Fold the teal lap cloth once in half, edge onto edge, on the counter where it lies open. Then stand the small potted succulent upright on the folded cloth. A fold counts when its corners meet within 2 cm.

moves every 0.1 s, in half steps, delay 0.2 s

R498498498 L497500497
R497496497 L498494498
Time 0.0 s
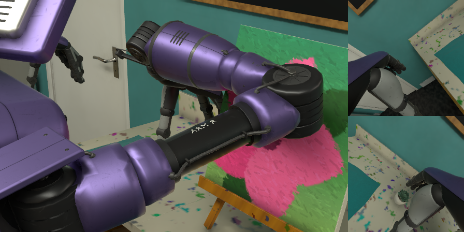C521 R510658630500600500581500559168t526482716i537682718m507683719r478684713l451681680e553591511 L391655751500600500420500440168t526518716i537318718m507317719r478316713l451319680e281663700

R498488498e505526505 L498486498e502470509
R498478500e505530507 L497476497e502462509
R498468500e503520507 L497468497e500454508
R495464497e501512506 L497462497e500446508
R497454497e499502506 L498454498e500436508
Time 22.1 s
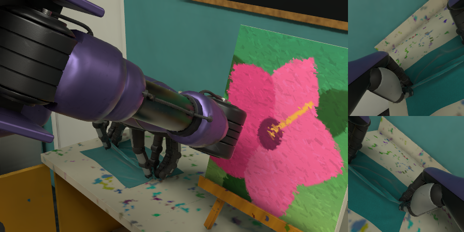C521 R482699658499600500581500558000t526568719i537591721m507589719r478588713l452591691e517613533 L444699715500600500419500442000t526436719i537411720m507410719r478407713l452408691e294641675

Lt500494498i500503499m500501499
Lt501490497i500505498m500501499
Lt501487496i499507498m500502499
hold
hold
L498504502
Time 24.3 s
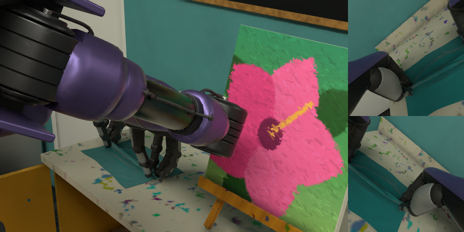C521 R482697658500600500581500558000t526567719i537590720m507588718r478588713l452591691e518612533 L444696715500600500419500442000t526432719i537410721m507413719r478412713l452409691e294640675

R502466500 L497468497
R502480500 L497478497
hold
hold
R496498499
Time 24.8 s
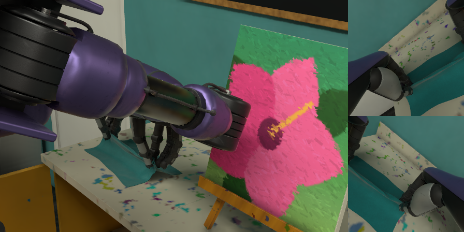C521 R483691658500600500581500558000t526567719i537590720m507588718r478588713l452591691e519609534 L443690714500600500419500442000t526432718i537409721m507412719r478412713l452409691e294638677

hold
hold
hold
hold
hold
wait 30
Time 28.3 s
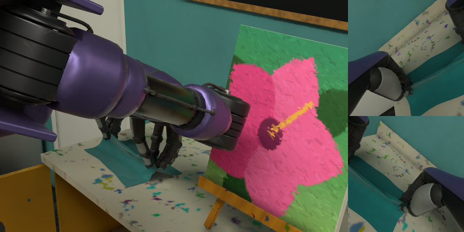C521 R483690658500600500581500558000t526567719i537590720m507588718r478588713l452591691e519609534 L444690715500600500419500442000t526432718i537409721m507412719r478412713l452409691e294638677

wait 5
Rt502516495i499494498m500501500r500502500l500503500
Rt501502497i500508501m500511501r499512501l499510501
Rt501489498i499518500m501515500r500515500l499519500
Rt501486499i500521500m501515500r500520500l500514500
Rt500485501i500518498m500514501l501511499
Ri500508499r500508500l501508500
Rt500498500l500506500
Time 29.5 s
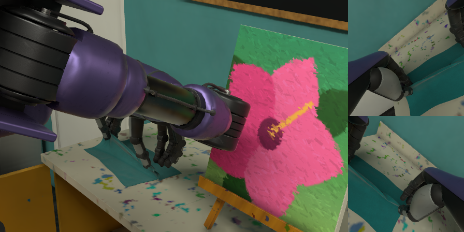C521 R483690658500600500581500559028t526554718i537609720m507606719r478610713l452610691e519609534 L444690715500600500419500442000t526432718i537409721m507412719r478412713l452409691e294638677

hold
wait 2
R503488503
R512470509
R532468524503500495500e506476512
R550480540509500488500e501478515 L498498500
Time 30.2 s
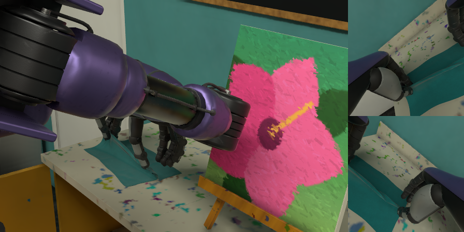C521 R483689659500600500581500558033t526552718i537612720m507611720r478612713l452616691e519608534 L444690715500600500419500442000t526432718i537409721m507412719r478412713l452409691e294638677

R561504547512500482500e495490511
R560526544512500482500e487512505
R546540531511500488500e477542495
R527542518e476550488
R511538507
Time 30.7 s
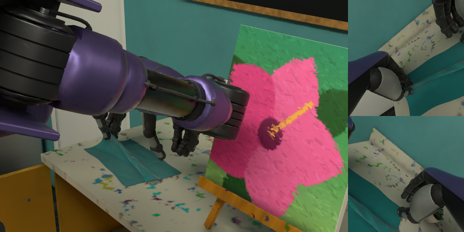C521 R498690670511599506580488558033t526552718i537612720m507611720r478612713l452616691e517607536 L444690715500600500419500442000t526432718i537409721m507412719r478412713l452409691e294638677

R502530500
R498520500
R497514497
R504508501
R514504509
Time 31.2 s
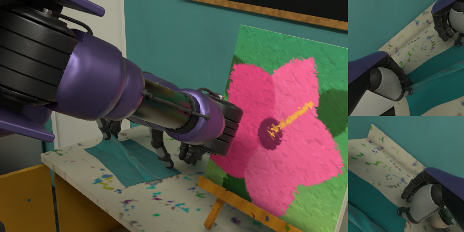C521 R501698673512599509580485558033t526553718i537612720m507611720r478612713l452616691e515613535 L444690715500600500419500442000t526432718i537409721m507412719r478412713l452409691e294638677

R529504519
R539504525e490488518
R545504529e489488520
R547504529e485492519
R541504526e484496517
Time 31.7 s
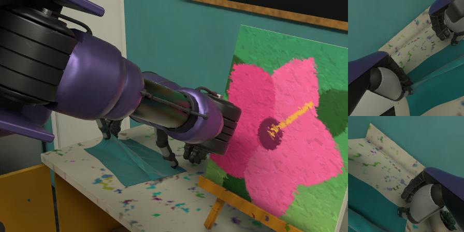C521 R507698677512599508580486558033t526552718i537612720m507611720r478612713l452616691e514610537 L444690715500600500419500442000t526432718i537409721m507412719r478412713l452409691e294638677

R534504522e484496515
R520504513
R510502502t500501500
hold
R501504496
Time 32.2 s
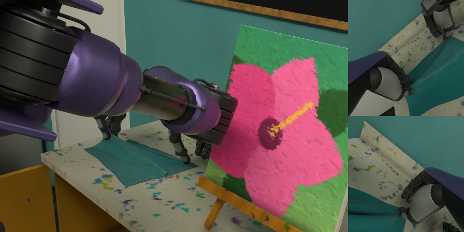C521 R516698684511599507580487558034t526552718i537612720m507611720r478612713l452616691e513608540 L444690715500600500419500442000t526432718i537409721m507412719r478412713l452409691e294638677

L496498499
hold
hold
hold
hold
